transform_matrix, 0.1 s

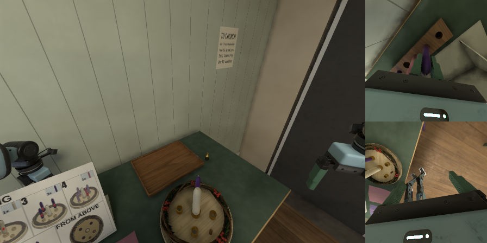R 327 -391 352, 0 0 -100, -30 -96 0, 110. L 484 576 133, 0 0 -100, -36 -93 0, 21. Base. Head 0 29. Camera 113 0 663, 88 0 -48, 0 -100 0
right matrix: 0.955 -0.296 0.000 0.327 -0.296 -0.955 0.002 -0.391 -0.001 -0.002 -1.000 0.352; gripper: 0.110
left matrix: 0.933 -0.359 -0.002 0.484 -0.359 -0.933 0.004 0.576 -0.003 -0.003 -1.000 0.133; gripper: 0.021
base: 0.000 0.000 0.000
head: 0.000 0.501

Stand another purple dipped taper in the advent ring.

right matrix: 0.955 -0.296 -0.001 0.327 -0.296 -0.955 0.002 -0.391 -0.001 -0.002 -1.000 0.352
left matrix: 0.933 -0.359 -0.003 0.485 -0.359 -0.933 0.003 0.576 -0.004 -0.002 -1.000 0.153; gripper: 0.000
head: 0.000 0.499
